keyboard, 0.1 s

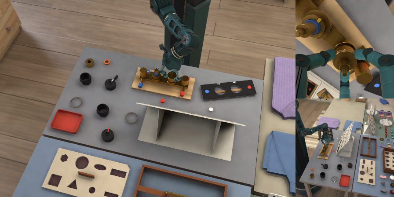R 75 1240 897, 0 100 -1, 100 0 6, 38, tips 0 -27 153, 24 14 152, -23 14 152. Base. Camera 1321, -3 85 53, 100 3 0

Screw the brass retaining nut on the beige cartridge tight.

> x15 index 1 0 0
